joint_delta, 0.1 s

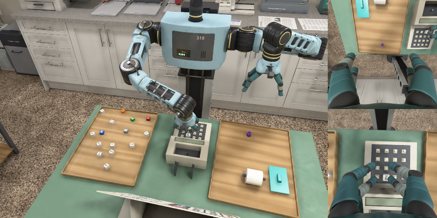R joints 78 4 -87 69 100 -99 -27, 406 29 82, -42 -2 -91, -5 100 0, 24, tips 19 -20 131, 19 20 131, -19 20 131, -19 -20 131. L joints 100 77 -68 121 -71 115 -42, 357 314 300, 0 0 -100, 0 -100 0, 112, tips 19 66 131, 19 -66 131, -19 -66 131, -19 66 131. Torso joints 731. Base. Camera 1225 159 909, -73 -20 -66, -24 97 -4

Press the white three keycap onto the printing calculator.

R521568484581507471418504t500499500i500503500m500502500r500498500 L501498501499501502501500 T499 B500500500
